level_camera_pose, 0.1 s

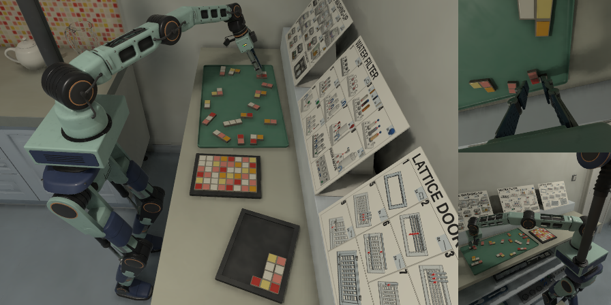R 140 779 1276, 46 89 0, 0 0 100, 33. Base. Camera 835, 1 73 69, 100 -1 0
R535695569546589500500500600033 B500500500

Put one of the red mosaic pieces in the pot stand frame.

R535696569546589500500500600033
